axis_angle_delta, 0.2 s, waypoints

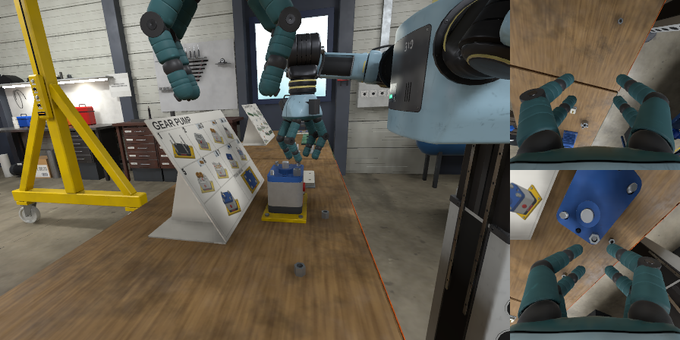R 326 23 167, 0 0 -100, -80 -61 0, 32, tips 18 -24 131, 19 24 131, -19 23 131, -19 -23 131. L 380 376 310, 0 0 -100, -96 -27 0, 57, tips 18 37 131, 19 -36 131, -19 -37 131, -19 37 131. Base. Camera 305 603 294, 22 -94 -27, -98 -22 -5

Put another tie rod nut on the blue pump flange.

right position: -0.2 -0.1 -0.1; rotation: -0.02 0.01 1.00 1.7; gripper: 3.1; thumb: 0.0 -0.1 0.1; index: 0.0 0.0 0.0; middle: 0.0 0.0 0.0; ring: 0.0 0.0 0.0
left position: 0.0 0.1 0.0; rotation: 0.35 -0.31 -0.88 0.3; gripper: 5.8; thumb: 0.0 0.1 0.0; index: 0.0 0.0 0.0; ring: 0.0 0.1 0.0
base: 0.0 0.0 0.0
